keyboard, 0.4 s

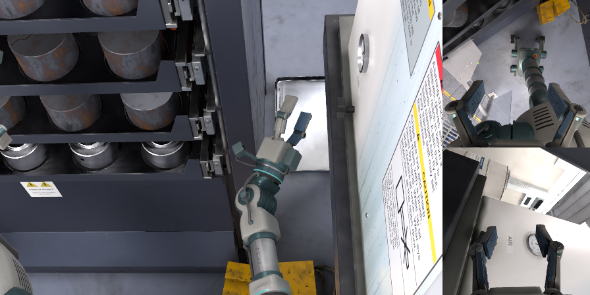R 52 1181 769, 44 -21 87, -40 -92 -2, 63. L -524 997 636, 0 100 0, 83 0 -56, 96. Base. Camera 2185, -8 86 50, 100 9 0

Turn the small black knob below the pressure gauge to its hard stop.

R> d23 f29 s1 i23 e13 j19
